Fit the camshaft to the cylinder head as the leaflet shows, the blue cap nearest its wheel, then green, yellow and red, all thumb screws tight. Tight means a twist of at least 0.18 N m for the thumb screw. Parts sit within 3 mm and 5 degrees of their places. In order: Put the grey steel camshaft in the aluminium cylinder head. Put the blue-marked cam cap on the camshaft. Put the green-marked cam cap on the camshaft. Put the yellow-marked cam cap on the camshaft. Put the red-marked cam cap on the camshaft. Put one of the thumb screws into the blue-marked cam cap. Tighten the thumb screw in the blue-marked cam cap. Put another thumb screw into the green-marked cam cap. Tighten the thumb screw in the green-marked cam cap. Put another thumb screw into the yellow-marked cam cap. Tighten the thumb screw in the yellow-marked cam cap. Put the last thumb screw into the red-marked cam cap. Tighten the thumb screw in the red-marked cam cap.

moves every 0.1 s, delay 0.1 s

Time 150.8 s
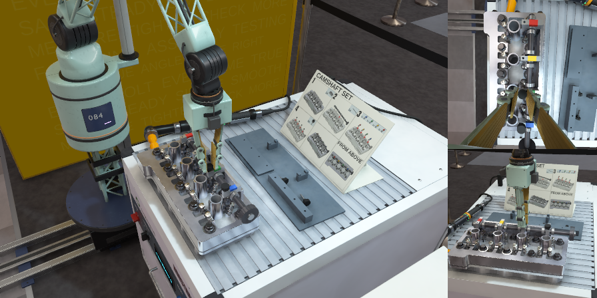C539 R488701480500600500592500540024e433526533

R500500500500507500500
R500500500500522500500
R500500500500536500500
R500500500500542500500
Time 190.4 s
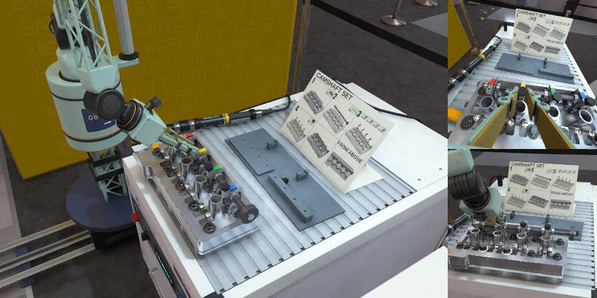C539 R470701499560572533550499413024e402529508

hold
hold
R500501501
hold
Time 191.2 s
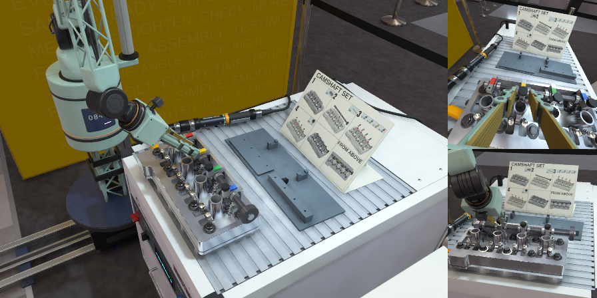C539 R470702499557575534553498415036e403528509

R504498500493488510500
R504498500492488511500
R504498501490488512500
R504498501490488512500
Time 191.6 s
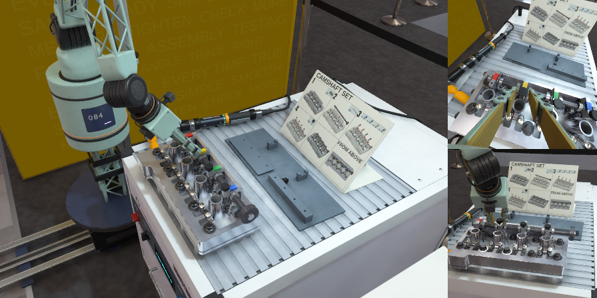C539 R472701499541585534566499425036e409525516

R504498501489488512500
R503499502489489511500
R504499503488489511500
R504499503487489511500
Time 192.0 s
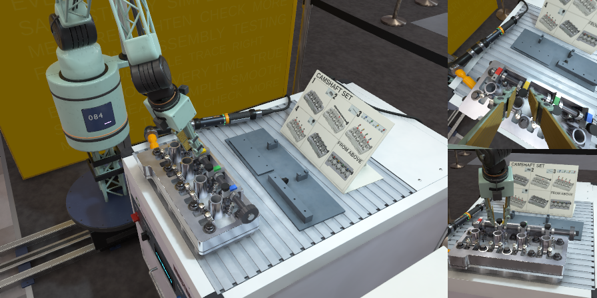C539 R473700500524593528576500435036e416521526

R504499502486489510500
R503499503486489509500
R502500503487490508500
R502501503488491507500
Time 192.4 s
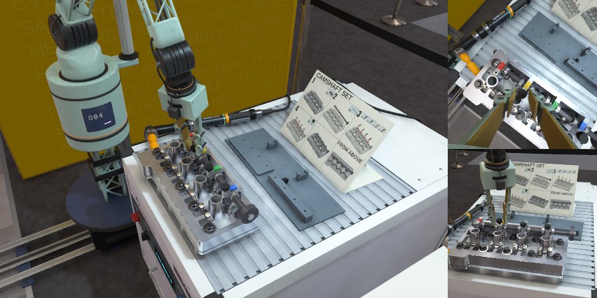C539 R474700501507599512586500449036e423518537

R501500503491493505500
R502500502493495503500
R501500501496497502500
hold
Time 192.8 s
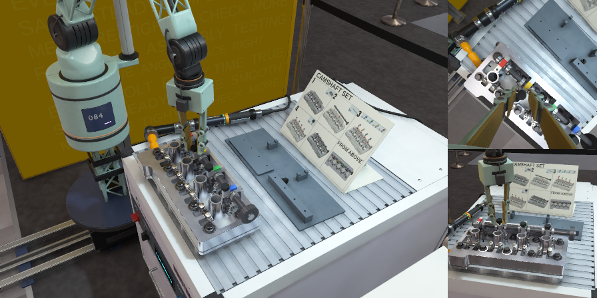C539 R475700502501600501590499457036e427516544

hold
hold
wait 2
R499500501500500500464
hold
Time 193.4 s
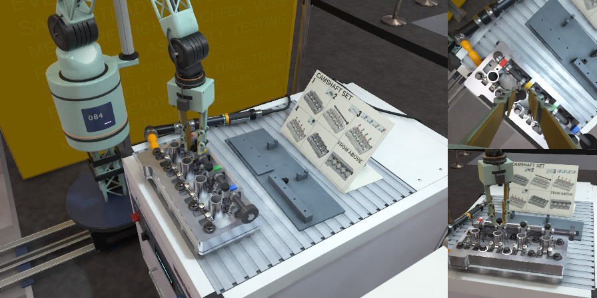C539 R475700502500600500591500457036e428516544

hold
hold
hold
hold
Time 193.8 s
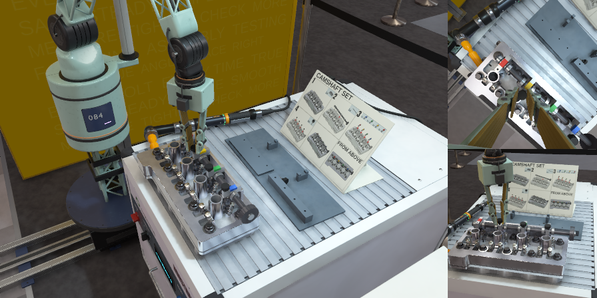C539 R475700502500600500591500458024e428516545

R500501500500503500500
R500501500500517500500
R500501500500533500500
R500501500500542500500
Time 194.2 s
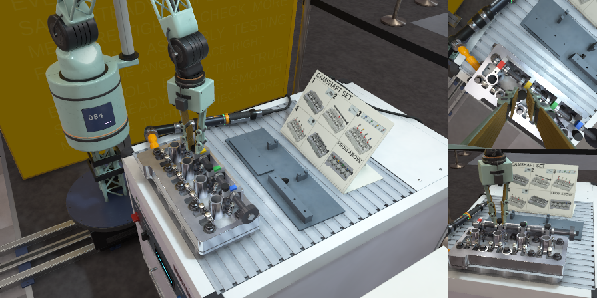C539 R475700502500600500583500444024e428516545

R500501500500544500500
R501500500500544500500
R500501500500543500500
R500501500500543500500
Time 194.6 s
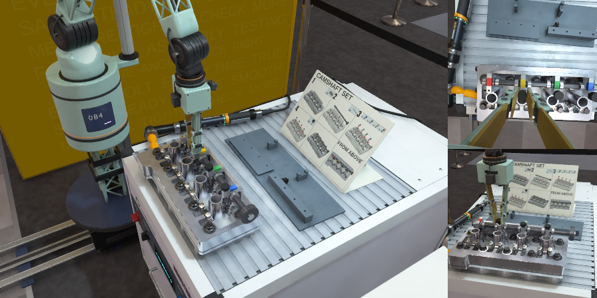C539 R475700502500600500541500409024e428516545

R500501500500544500500
R500501500500544500500
R500501500500543500500
R500500500500543500500
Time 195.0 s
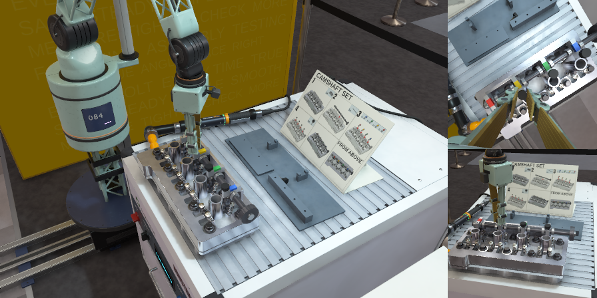C539 R475701502500600500472500404024e428516544

R500500499500543500500
R500500499499544500500
R501501500499544500500
R501501500499543500500
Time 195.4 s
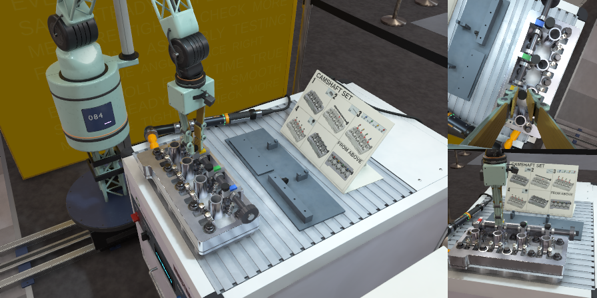C539 R475700502500600500421500438024e428516544

R500501499500543499500
R500501499500543499500
R499501499500544500500
R500501500499544500500
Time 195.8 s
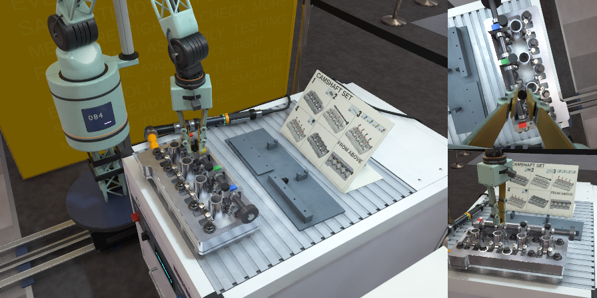C539 R475701502500600500401500488024e428516544

R499501500499543500500
R499501500500543500500
R499501500500543501500
R499501500500543501500
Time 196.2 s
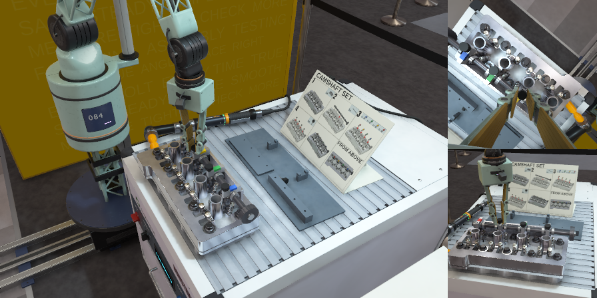C539 R475701502501600500417501555024e428516545

R499502500500543501500
R499502500500544500500
R500501500500544500500
R500500500500544500500
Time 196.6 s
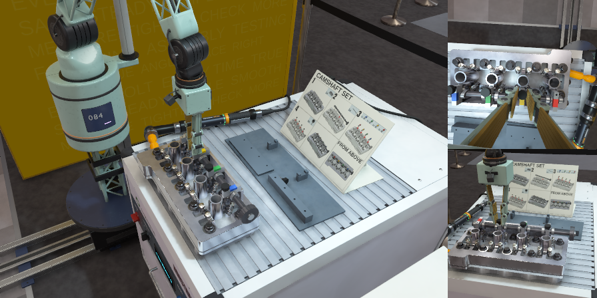C539 R475701502500600500465500594024e428516544

R500500500500543500500
R500500500500543500500
R500500500500543500500
R500500500500538500500
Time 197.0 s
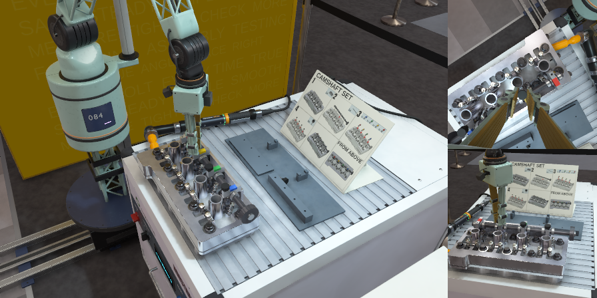C539 R475701502500600500526500597024e428516544

R500500500500523500500
hold
hold
R500500500500500500510
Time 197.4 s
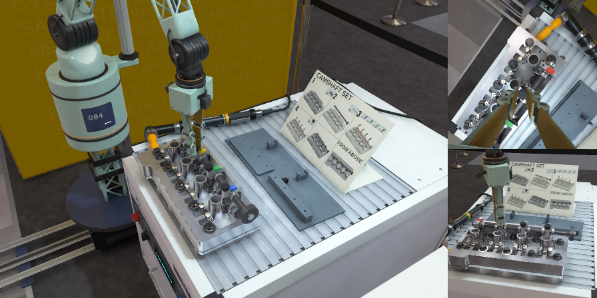C539 R475701502500600500552500585024e428516544

R500500500500500500508
hold
hold
hold
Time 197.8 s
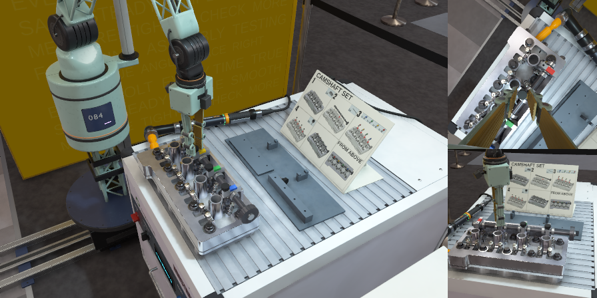C539 R475701502500600500552500585032e429516544

R500500500500488500500
R500500500500471500500
R500500500500460500500
R500500500500457500500
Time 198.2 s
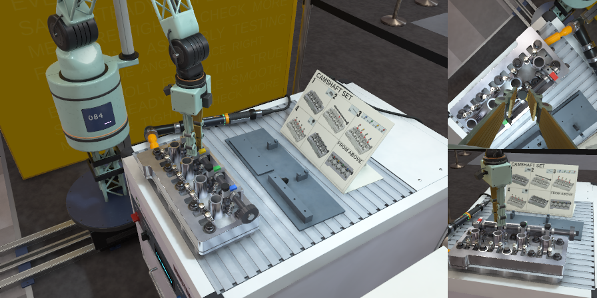C539 R475701502500600500528500596032e429516544

R500500500500458500500
R500500500500458500500
R500500500500458500500
R500499500500457500500
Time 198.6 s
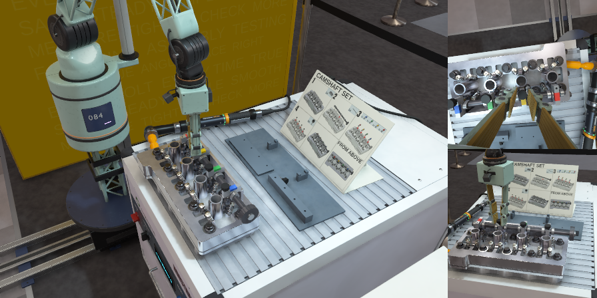C539 R475701502500600500476500597032e428516544

R500499500500457500500
R500500500500458500500
R500501500500458500500
R500500500500458501500
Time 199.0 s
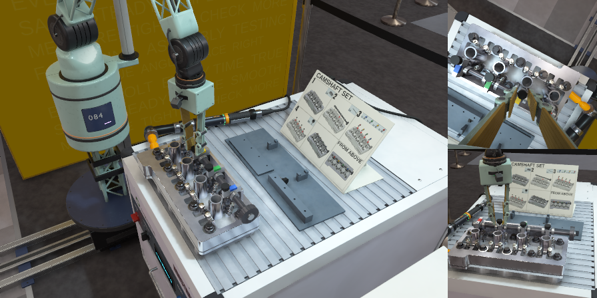C539 R475701502500600500419500559032e428516544

R500499500500458501500
R500500500500458500500
R499500500500457500500
R499500500500457500500
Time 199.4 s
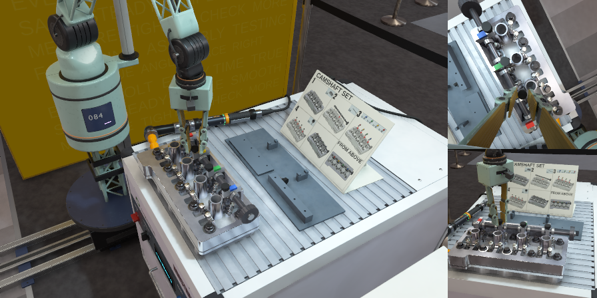C539 R475701502500600500400500502032e428516544

R500500500500458500500
R500500500500458500500
R501500500500458500500
R501499500500458500500
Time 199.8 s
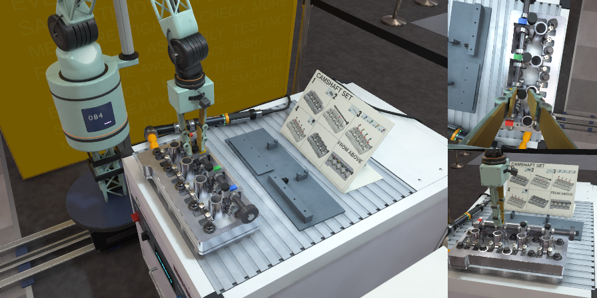C539 R475701502500600500417500444032e428516544

R500500500500458501500
R500500500500458501500
R500500500500458500500
R500500500500457500500
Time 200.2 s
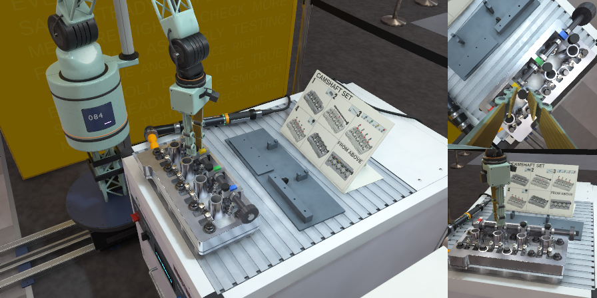C539 R475701502500600500456500410032e428516544

R499500500500457500500
R500500500500458500500
R500500500500458500500
R500500500500458500500
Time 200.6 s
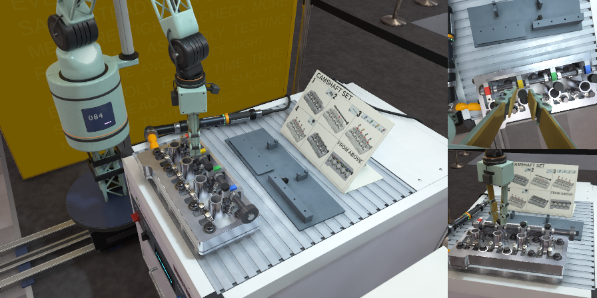C539 R475701502500600500516500401032e428516544

R500500500500458500500
R500500500500458500500
R500499500500458500500
R500500500500458500500
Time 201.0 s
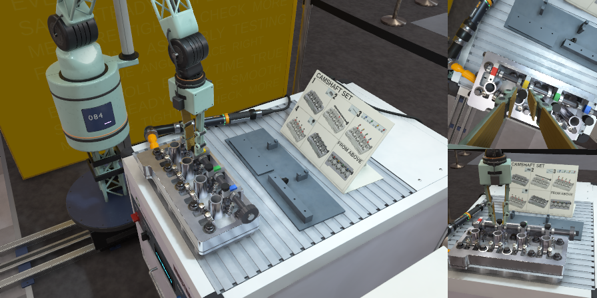C539 R475701502500600500575500434032e428516544

R500500500500457500500
R500500500500457500500
R500500500500458500500
R500500500500458500500
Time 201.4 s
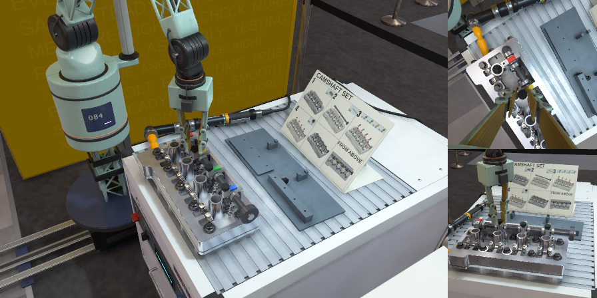C539 R475701502500600500599500489032e428516544

R500500500500458500500
R500500500500464500500
R500500500500480500500
R500500500
